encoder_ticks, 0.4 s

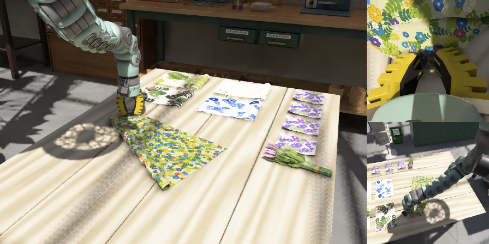R joints -1 11 -26 6 -42 -25 -27, 502 284 14, 0 2 -100, -97 25 0, 17. Torso joints 698. Camera 233 -797 513, 35 83 -44, 92 -39 2
2037,2174,1752,2117,1565,1763,1745,17,698

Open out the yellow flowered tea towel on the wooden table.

2050,2156,1729,2141,1514,1743,1700,45,698
